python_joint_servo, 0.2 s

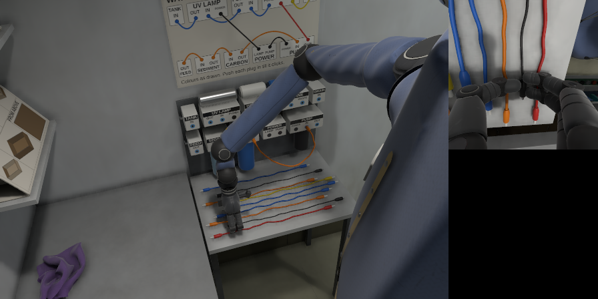R joints 62 51 -106 87 -51 -10 -5, 629 -408 725, -6 8 -99, -60 79 10, 4, tips 0 -15 158, 15 8 161, -15 15 160. Torso joints 936. Base. Camera 155 474 1883, 38 -70 -61, -91 -41 -9
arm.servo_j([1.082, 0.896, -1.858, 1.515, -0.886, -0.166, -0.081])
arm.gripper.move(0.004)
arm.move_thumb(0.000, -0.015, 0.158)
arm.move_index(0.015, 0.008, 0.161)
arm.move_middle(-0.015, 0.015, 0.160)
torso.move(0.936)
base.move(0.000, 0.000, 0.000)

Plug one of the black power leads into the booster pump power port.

arm.servo_j([1.080, 0.895, -1.858, 1.512, -0.886, -0.160, -0.083])
arm.gripper.move(0.000)
arm.move_thumb(0.000, -0.012, 0.157)
arm.move_index(0.015, 0.005, 0.159)
arm.move_middle(-0.015, 0.012, 0.158)
